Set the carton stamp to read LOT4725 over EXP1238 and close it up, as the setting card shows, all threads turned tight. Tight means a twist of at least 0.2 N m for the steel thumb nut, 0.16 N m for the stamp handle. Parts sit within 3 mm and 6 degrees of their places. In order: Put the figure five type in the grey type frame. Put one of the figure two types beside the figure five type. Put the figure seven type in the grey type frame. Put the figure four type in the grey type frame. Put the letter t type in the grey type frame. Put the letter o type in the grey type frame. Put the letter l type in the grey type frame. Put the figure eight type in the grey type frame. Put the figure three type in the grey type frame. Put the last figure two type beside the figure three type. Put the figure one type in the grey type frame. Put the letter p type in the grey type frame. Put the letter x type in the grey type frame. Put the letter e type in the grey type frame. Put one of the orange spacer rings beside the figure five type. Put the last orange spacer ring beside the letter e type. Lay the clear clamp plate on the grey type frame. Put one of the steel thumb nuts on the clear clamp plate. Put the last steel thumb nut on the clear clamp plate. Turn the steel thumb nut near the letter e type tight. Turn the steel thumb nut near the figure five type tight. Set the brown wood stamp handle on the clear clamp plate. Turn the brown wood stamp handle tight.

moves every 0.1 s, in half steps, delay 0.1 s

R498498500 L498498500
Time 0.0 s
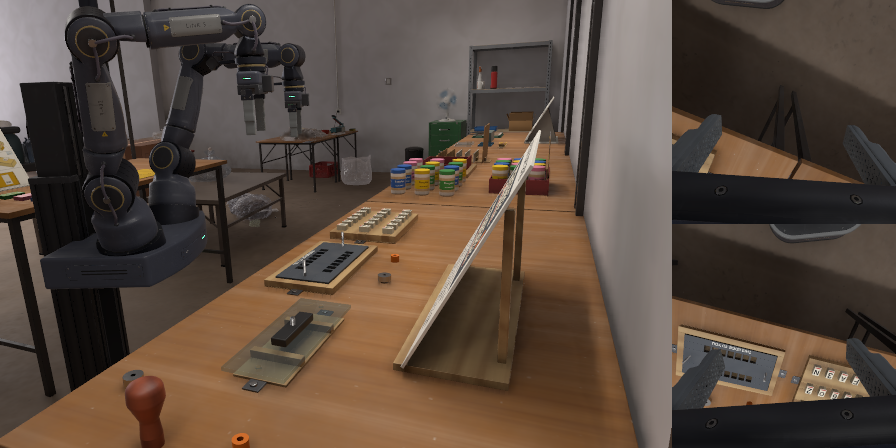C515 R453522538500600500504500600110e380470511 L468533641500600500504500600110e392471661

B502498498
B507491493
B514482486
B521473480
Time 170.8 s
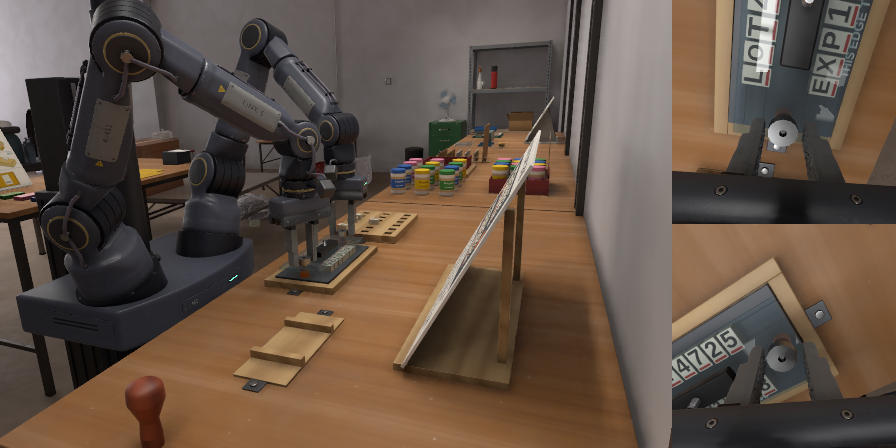C515 R480580475499600500433499426033e426480436 L500579521500600500402500521033e456472564

R498498500500398498500e506512481 L498500500500398500500
R498500500500436498500 L498498500500436500500
R498500500500478500500 L498498500500478500500
hold
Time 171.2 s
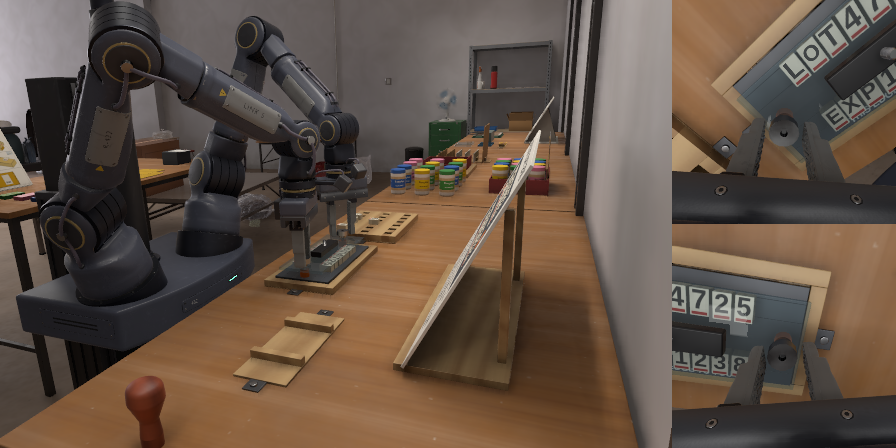C515 R480580475500600500486500401033e427483432 L500579521500600500407499463033e455471561

R498498500500502500480 L498500500500500498480
L498498500
L498498500
hold
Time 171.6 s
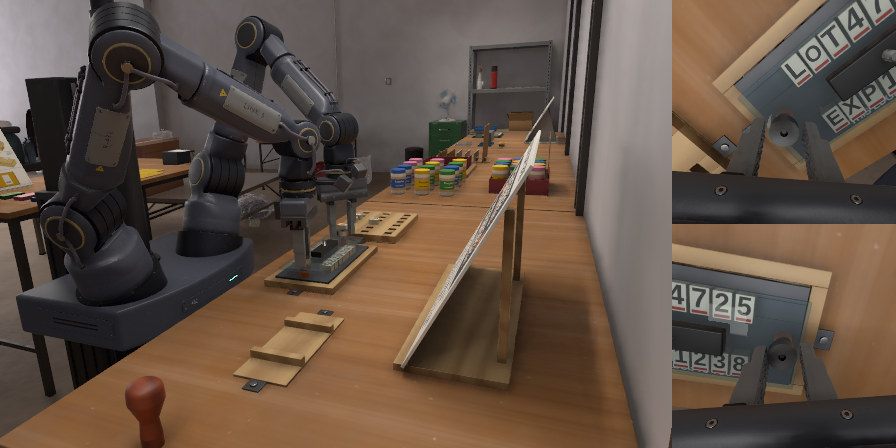C515 R480580475500600500486500401024e427483432 L500579521500600500407500462033e454471561

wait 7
L498500498
hold
hold
R498498500500546500500 L498500498500548500500
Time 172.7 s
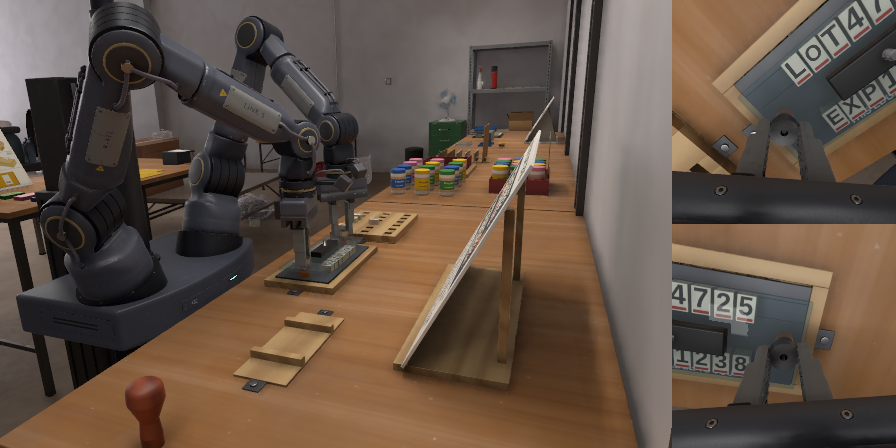C515 R480580475500600500485500401023e427483432 L500579521500600500407500462023e455471561

R498500500500592500500 L498500498500594500500
R498500500500608500500 L498500500500608500500
R498500500500608500500 L498500498500610500500
R498500498500612500500 L496500498502612500500
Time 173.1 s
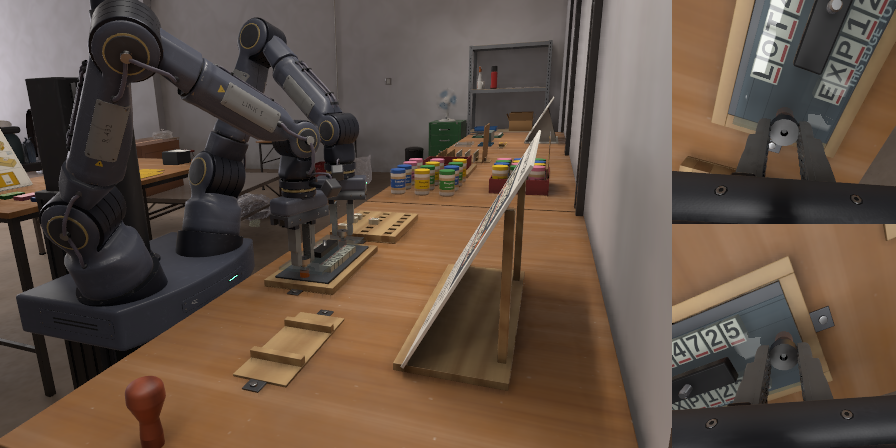C515 R480580475500600500429500430023e426480436 L500579521500600500403500526023e456471563

R498500498500612500500 L496500500502612500500e514508519
R498500498500608500500 L496500500500610500500
R496500498500612500500 L496500500500614500500
R496500498500612500500 L496500500500614500500
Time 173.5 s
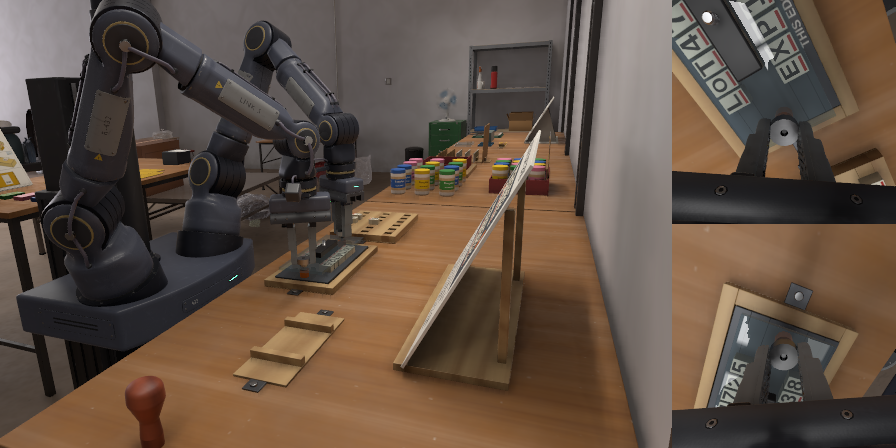C515 R481580475500600500400500506023e424477442 L500579520500600500455500589023e458473567

R494500499500612502500 L496500500500612500500
R494500499500610502500 L496500502500608500500
R494500499500610502500 L496500502500610500500
R494500499500610502500 L496500504500612500500
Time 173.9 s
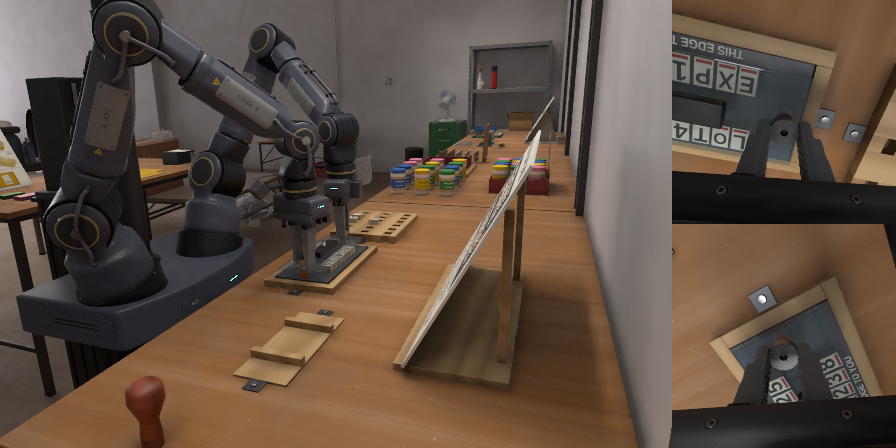C515 R481580475501600500438500578023e423475448 L500579520500600500536500593023e460474570

R492500499500612502500 L496500504502612500500
R492500501500612502500 L497500506502612500500
R492500501500610502500 L499500506502612500500
R492500501500610502500 L499500506502612500500
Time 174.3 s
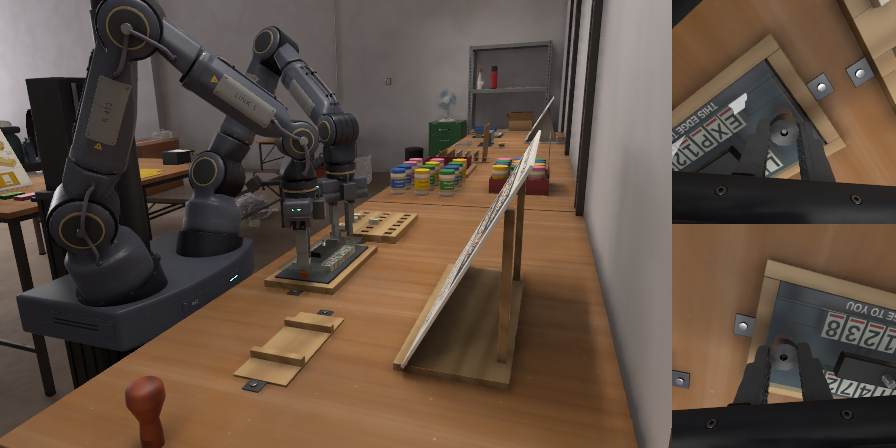C515 R481580475501600500517500599023e421473455 L500579520500600499594500535023e462476572

R492500503500612502500 L499500506502612500500
R492500503502610502500 L501500508502610498500
R492500505502610502500e494496545 L501500508500612498500e516514521
R492500503500610502500e494498547 L501500506500610498500
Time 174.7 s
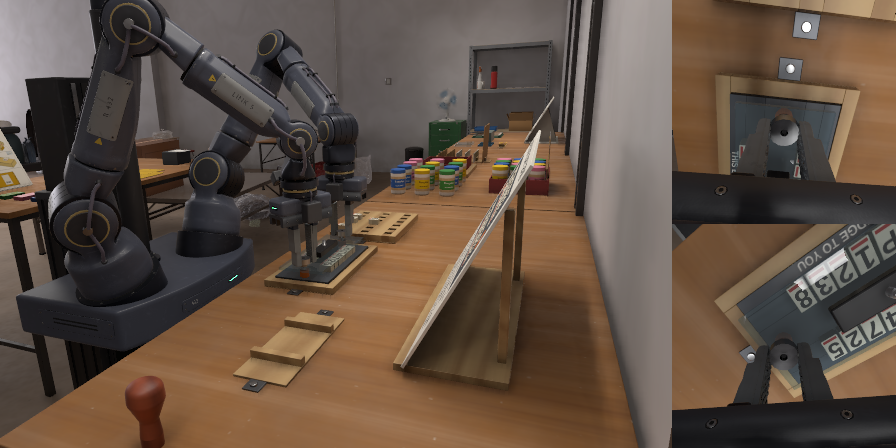C515 R481580475500600500584500554023e420472462 L499580520500600500589500454023e464477575

R492500503500612502500 L502500504500612498500
R494500502500608502500 L502500502500610498500
R494500502500608502500 L502500502500610498500
R494500502500608500500 L502500502500608498500
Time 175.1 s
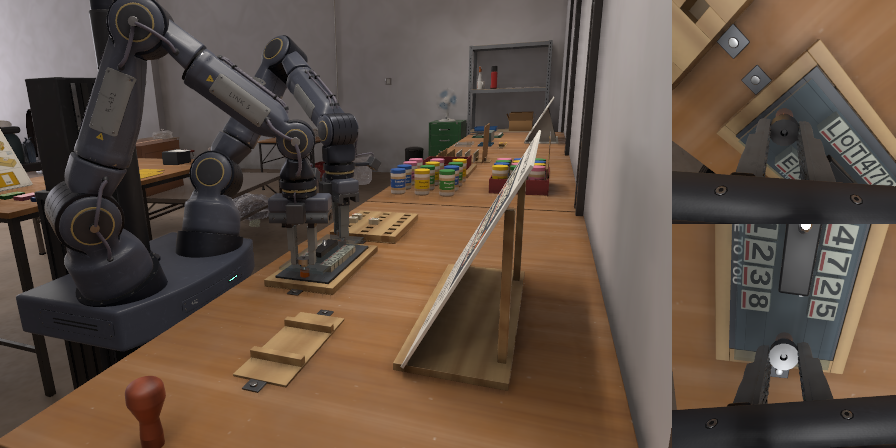C515 R480580475500600500596500473023e419472472 L499580520499600500525500403023e467480579

R496500502500602500510 L502500500500602498510
R496500502500566502500 L504500500500566498500
hold
R498500500500502500500
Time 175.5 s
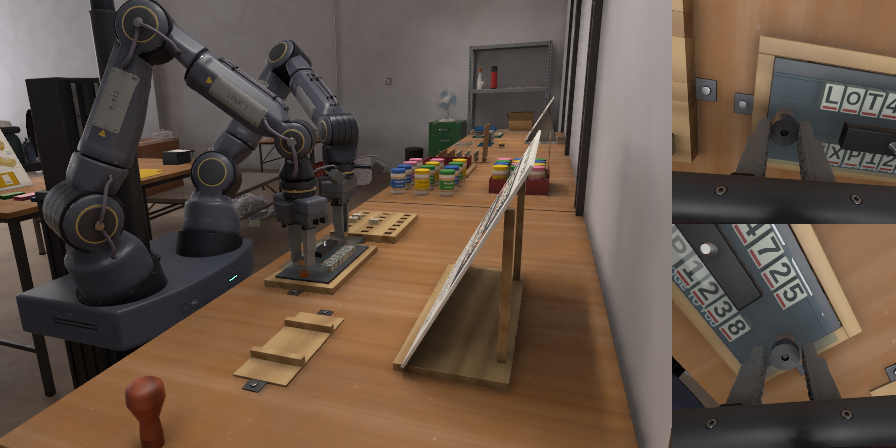C515 R480580475500600500564500423033e418473480 L499580521499600500466500406023e470483582

hold
hold
hold
hold
R498498498500492500500 L498498500500492500500
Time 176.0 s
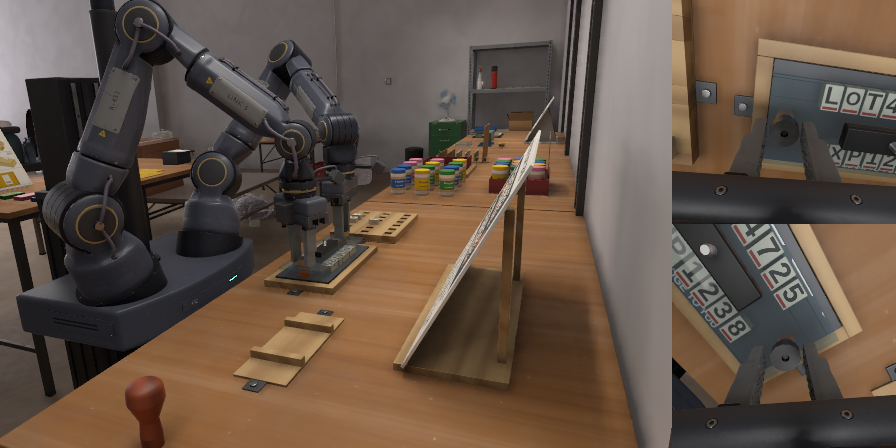C515 R480580475500600500564500423033e419473480 L500580520500600500466500406033e470483582

R498498498500454500500 L496498500500454500500
R498498500500412500500 L498498500500412500500
R498498498500394500500 L498498498500394500500
R498498498500388500500 L498498498500390498500
